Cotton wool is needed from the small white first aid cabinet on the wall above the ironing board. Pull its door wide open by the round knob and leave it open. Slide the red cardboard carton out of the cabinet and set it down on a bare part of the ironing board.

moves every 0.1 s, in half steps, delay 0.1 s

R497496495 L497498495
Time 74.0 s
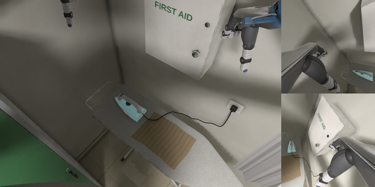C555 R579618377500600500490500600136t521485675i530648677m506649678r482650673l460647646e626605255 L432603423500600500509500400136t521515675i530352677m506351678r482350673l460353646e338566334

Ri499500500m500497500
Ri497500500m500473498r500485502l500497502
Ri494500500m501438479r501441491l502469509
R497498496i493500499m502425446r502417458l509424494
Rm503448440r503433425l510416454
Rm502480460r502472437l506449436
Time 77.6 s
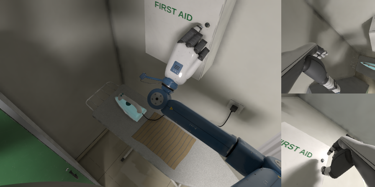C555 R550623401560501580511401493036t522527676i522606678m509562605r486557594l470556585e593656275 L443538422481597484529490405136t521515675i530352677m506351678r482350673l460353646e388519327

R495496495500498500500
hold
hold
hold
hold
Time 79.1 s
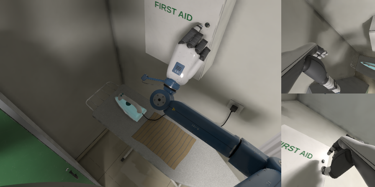C555 R550623401557499582511401492036t522527676i522606678m509562605r486557594l470556585e595656274 L442538421481597484529490405136t521515675i530352677m506351678r482350673l460353646e387519327

R499542496e495546505 L497544495e515550505
R497554496e493552504 L495554497e509556506
R497550496e493550504 L495552495e511554506
R495544497e495548505 L495546495e515552505
R497538495e495546507 L495538493e519550502
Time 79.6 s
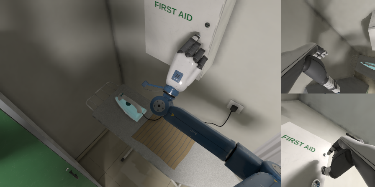C555 R550635401558499582511401492036t522527676i522606678m509562605r486557594l470556585e594666274 L442550421480597484529490405136t521515675i530352677m506351678r482350673l460353646e386530328

R497542495e495546507 L496542493e519550502
R497540495e495548507 L496542493e519550502
R497540496e495548507 L497544495e519552504
R497540496e495548507 L497542496e519552504
R498542498e495546505 L497544496e519550504
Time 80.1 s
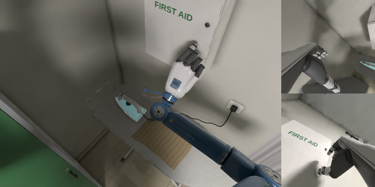C555 R550646401558499582511401492036t522527676i522606678m509562605r486557594l470556585e594677274 L442561421481597484529490405136t521515675i530352677m506351678r482350673l460353646e386541328

R497540496e495546507 L497540495e519548502
R497532496e498544509 L495532495e522546500
R497518495e498534509 L495520495e526536499
R497504496
hold
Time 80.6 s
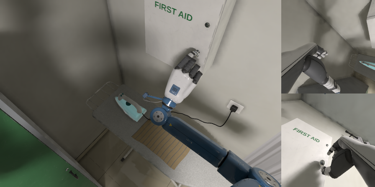C555 R550655401558499582511401492036t522527676i522606678m509562605r486557594l470556585e595688274 L442570421481597484529490405136t521515675i530352677m506351678r482350673l460353646e387551327

hold
hold
hold
R509500515t500501500
R520500531t500504500i500496500
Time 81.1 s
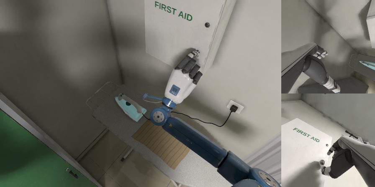C555 R550655401557499582511401492036t522527676i522606678m509562605r486557594l470556585e595688274 L442570421481597484529490405136t521515675i530352677m506351678r482350673l460353646e387551327

R528500539
R528500537t500504500i500496500
R522498530t500504500i500496500
R514496520i499496500
R505498507t500499500i499500500
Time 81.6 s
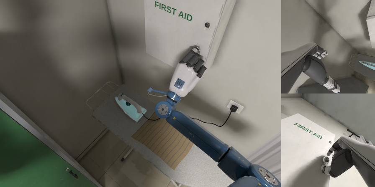C555 R557656410558499582511401491028t522532676i522602678m509562605r486557594l470556585e594687277 L442571421481597484529490405136t521515675i530352677m506351678r482350673l460353646e387551327

Rt500506499i500494499m500500499r500500499l500500499
Rt499500500i500499500m500500501r500501500l500499500
Rt500502500i500498500m500500501r500501500l500499500
Rt501510498i501490498m500500498r500500497l500501498
Rt500501500i500498500m500500501r500499500l500501500
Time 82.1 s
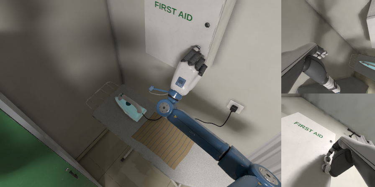C555 R558656411558499582511401492024t521535676i522599678m509562605r486558594l470555585e594687278 L442570421481597484529490405136t521515675i530352677m506351678r482350673l460353646e387551327

Rt499501501i499498501m500500501
Rt500501500i500498500m500500501r500500501l501500501 L497498495
Rt501516496i502484496m500500496r500501497l501500497
Rt500500501i500499500m500500501r500500501l501500500
Rt500500501i499500500m500500501r500500501
